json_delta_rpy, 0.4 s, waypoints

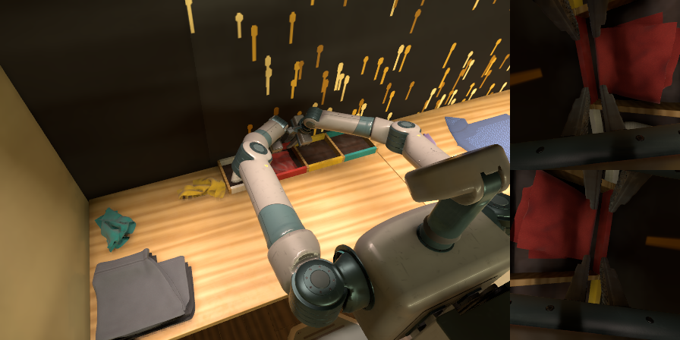R 863 -108 78, 46 14 -88, 89 -4 46, 18. L 870 -5 74, 46 -7 -89, -89 4 -46, 19. Base. Camera -119 447 1097, 63 -25 -73, -37 -93 -1

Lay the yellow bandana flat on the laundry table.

{"right": {"position": {"x": -55.9, "y": -37.0, "z": 70.7}, "rotation": {"roll": 0.1, "pitch": 2.1, "yaw": -0.1}}, "left": {"position": {"x": -56.5, "y": 37.7, "z": 76.1}, "rotation": {"roll": 0.1, "pitch": 2.4, "yaw": 0.0}}}
